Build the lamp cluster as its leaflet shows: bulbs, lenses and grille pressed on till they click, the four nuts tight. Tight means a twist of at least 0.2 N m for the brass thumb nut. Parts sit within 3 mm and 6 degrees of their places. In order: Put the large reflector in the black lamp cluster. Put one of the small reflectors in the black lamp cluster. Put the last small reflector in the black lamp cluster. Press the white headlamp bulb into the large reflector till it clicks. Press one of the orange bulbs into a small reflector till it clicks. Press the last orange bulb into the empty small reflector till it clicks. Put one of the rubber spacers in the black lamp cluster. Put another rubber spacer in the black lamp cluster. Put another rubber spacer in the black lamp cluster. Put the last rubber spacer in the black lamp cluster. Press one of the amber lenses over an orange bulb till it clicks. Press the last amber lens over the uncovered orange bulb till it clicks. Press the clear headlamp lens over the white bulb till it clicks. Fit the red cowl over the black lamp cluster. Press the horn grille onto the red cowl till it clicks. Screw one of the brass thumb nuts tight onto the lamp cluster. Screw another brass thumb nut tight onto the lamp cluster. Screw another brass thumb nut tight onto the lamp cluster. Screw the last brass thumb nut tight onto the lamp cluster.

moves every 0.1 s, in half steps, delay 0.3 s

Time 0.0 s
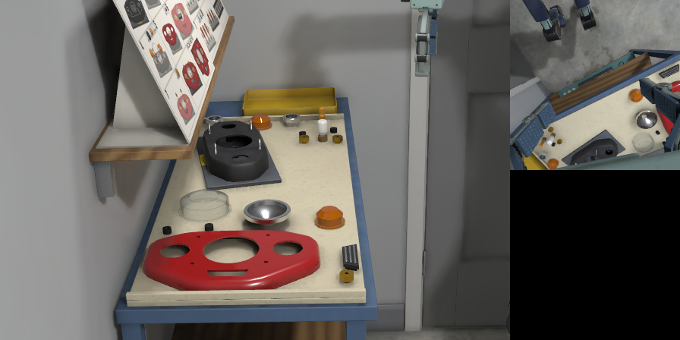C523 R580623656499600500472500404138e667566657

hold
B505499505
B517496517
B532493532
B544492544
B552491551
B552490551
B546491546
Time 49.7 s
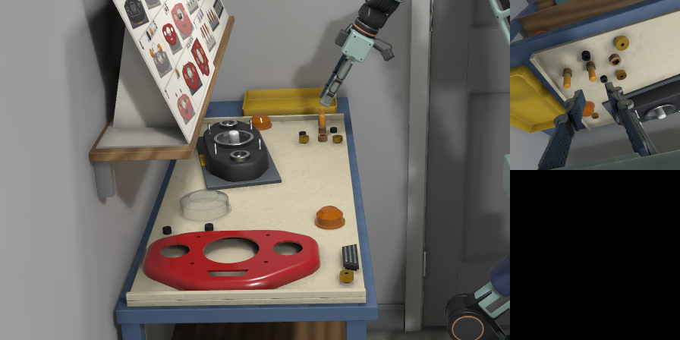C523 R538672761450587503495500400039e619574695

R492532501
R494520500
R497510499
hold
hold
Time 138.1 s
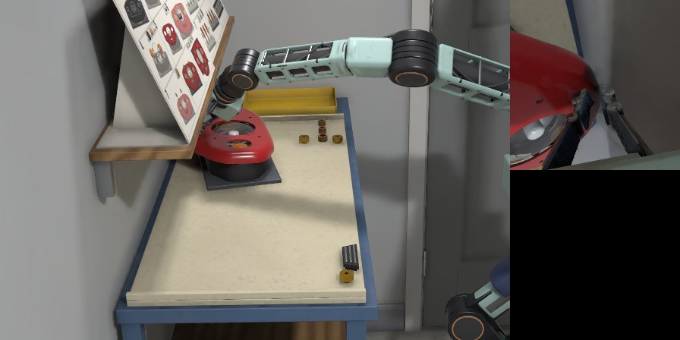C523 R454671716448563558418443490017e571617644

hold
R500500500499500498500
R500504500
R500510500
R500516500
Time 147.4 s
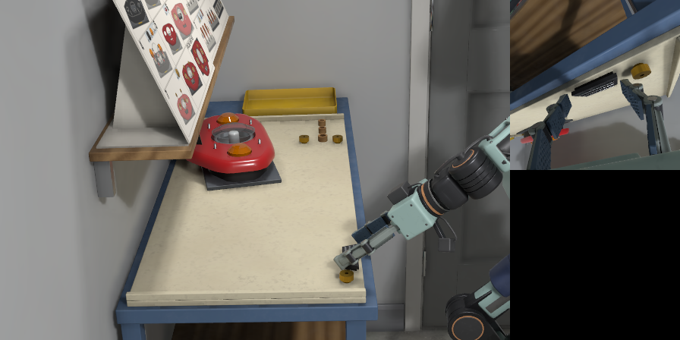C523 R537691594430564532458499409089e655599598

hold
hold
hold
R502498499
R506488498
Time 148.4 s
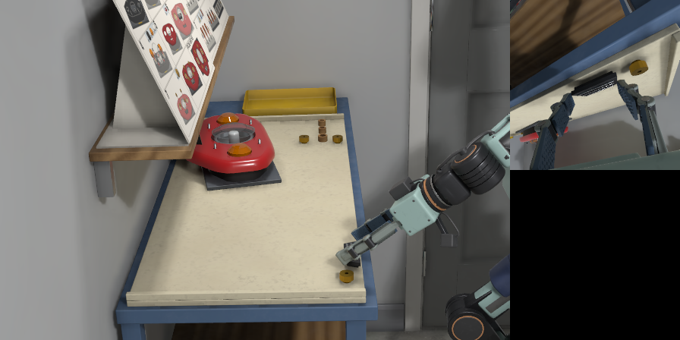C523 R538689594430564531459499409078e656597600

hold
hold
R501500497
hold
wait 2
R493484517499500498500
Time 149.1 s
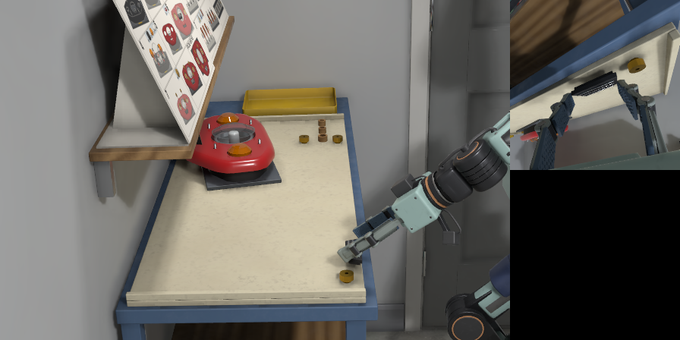C523 R539687593430564531459499409078e656596601

R483468537500498494500
R468462562499498490500
R455466579498496488500
R447476592498496488500
R441484594499496490500
R440492595501496489500
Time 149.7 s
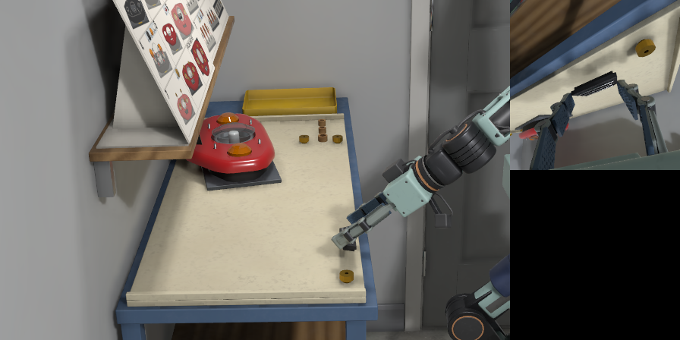C523 R535682600432567530460501408078e652590607

R439498593499496492500
R440500590497496492500
R438498591499496492500
R438494591498494494500
R438490591499494496500
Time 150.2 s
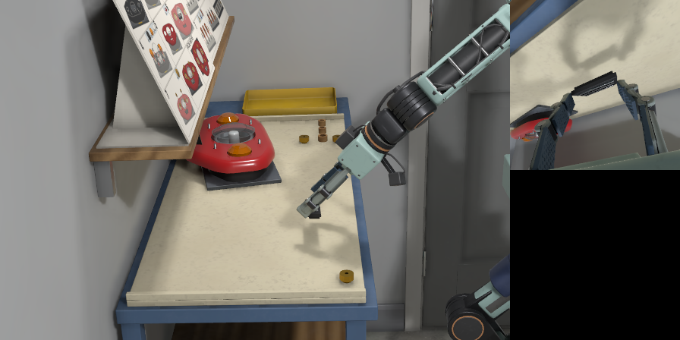C523 R519678626438574527464504407078e635580621

R438482591499496498500
R437476587499496498500
R438472589498496501500
R440472589498496501500
R440472590499496503500
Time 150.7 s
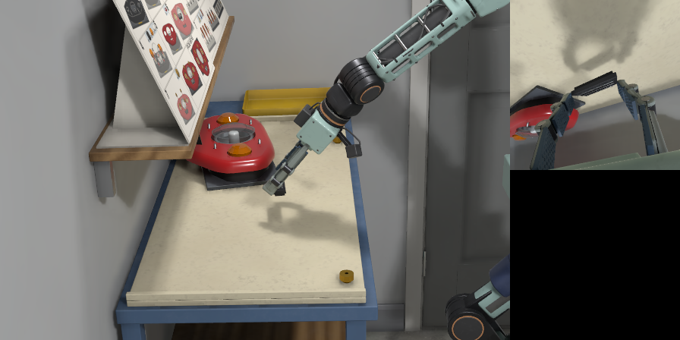C523 R502676651441577524468505405078e618577637

R441476592499496504500
R443480594500494506500
R444484595500494506500
R445490597501496508500
R444496595499496509500
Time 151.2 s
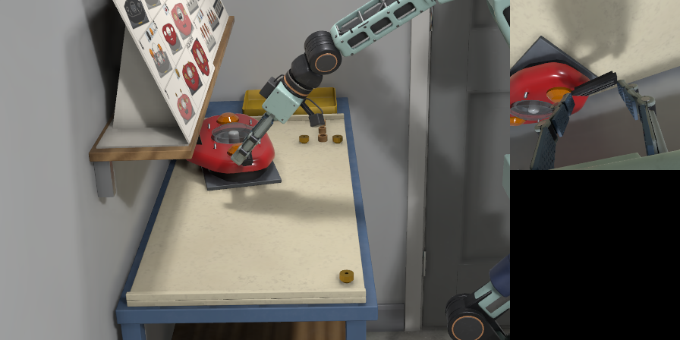C523 R486668675440577521472504404078e606577653

R443500594499496511500
R440504597499496511500
R443510587501494510500
R446514578501496510500
R461524554501498508500
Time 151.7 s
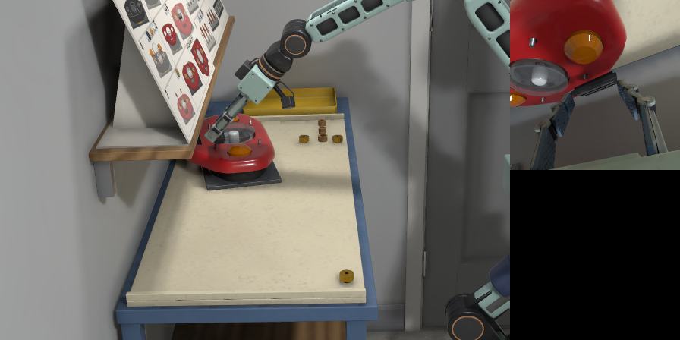C523 R470666701434573519476503403078e596583671

R478532529500498506500
R492522509
hold
hold
hold
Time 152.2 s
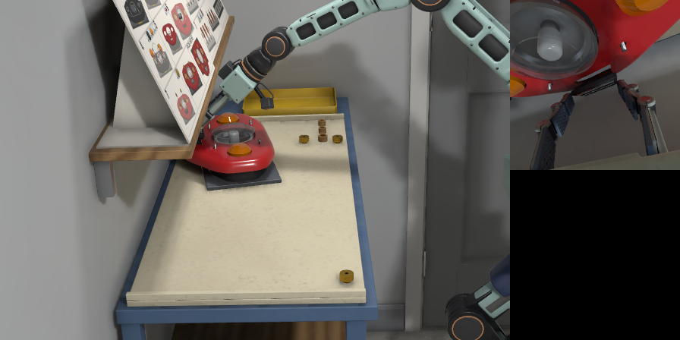C523 R458671719429568516479502402078e587592687

hold
R499500498500498506500
R499500496502498512500
R501500497501498510500
hold
hold
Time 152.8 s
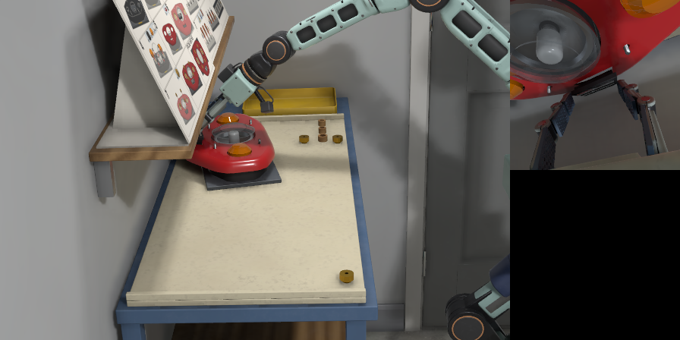C523 R458672719428567516479501402078e587592688

hold
R501508502
R499514503
R498516501
R500514500
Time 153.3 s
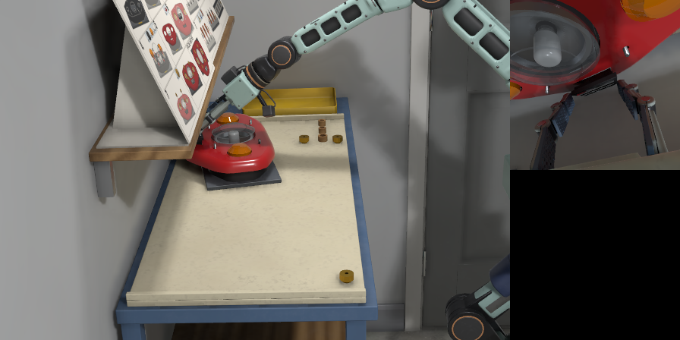C523 R458672718424563516480501402078e588591689

R500512500
R500512500
hold
hold
R499500498
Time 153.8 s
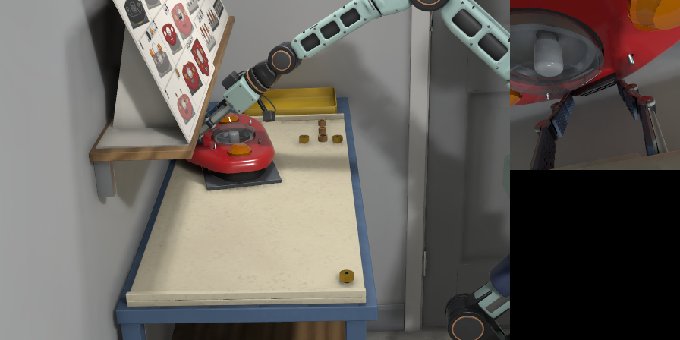C523 R458675719424563516480501402078e587593690

R499490498
hold
R500490500
hold
hold
R499502498
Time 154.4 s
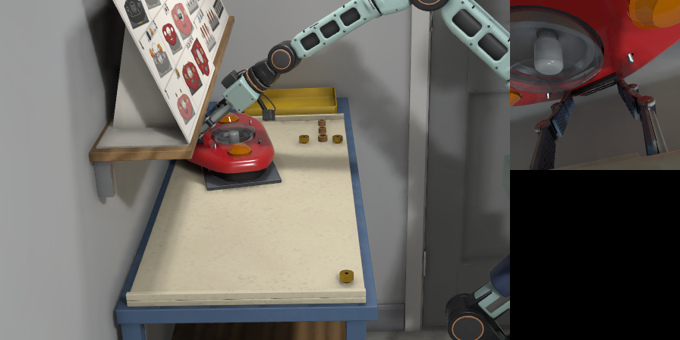C523 R458674719424563516480501402078e588592689

R499506498
R499508498
R500504500500500500514
R500502500500500500510
hold
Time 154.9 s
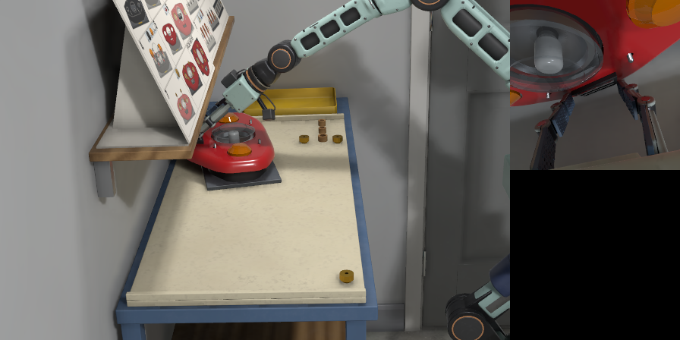C523 R458674719424563516480501402078e588592689

hold
hold
hold
hold
R509480497
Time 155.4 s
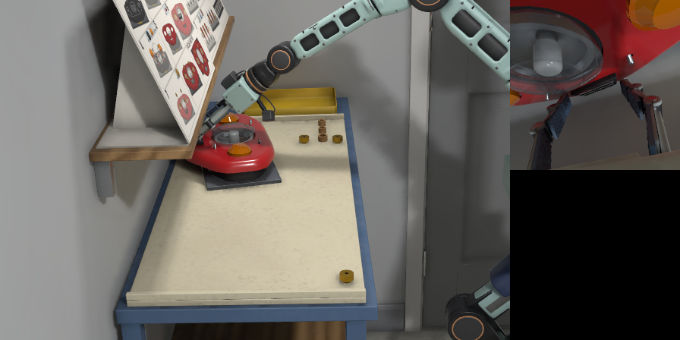C523 R458675719424563516480501402088e587593689

R520462497500500500492
R532458502500498500500
R541470509499494498484
R560480520499490496500
R580486530499488496481
R591492532499486496500
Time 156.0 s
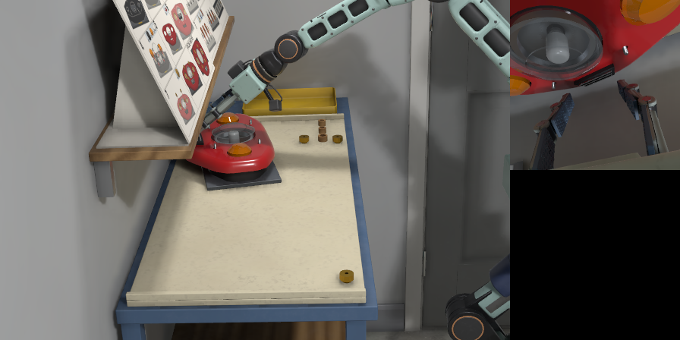C523 R463668719424563515481501402078e592588689

R594496533499484496486
R593504536499482496500
R591508538499482496500
R592510540499484496500
R594508540499484496500
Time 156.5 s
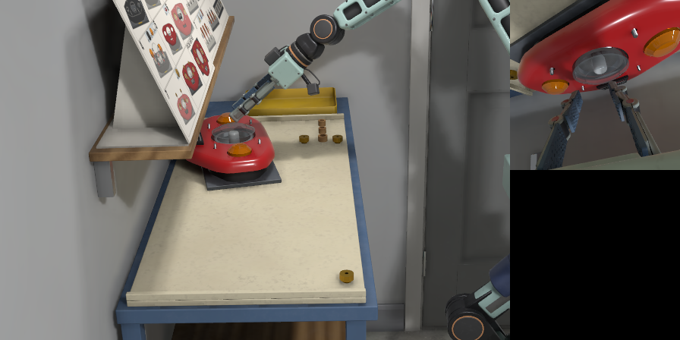C523 R486666727425566506493502400049e612581704

R593508538499482496500
R593510538499484496500
R590518541499484496500
R586526542499484496500
R571532541499486496500
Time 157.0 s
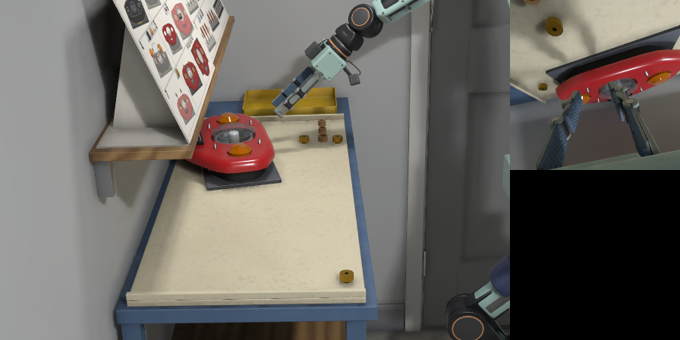C523 R509669736427568497506502400049e636582720

R549534532499488496500
R519540517
R497542503
R490528497499498498500
hold
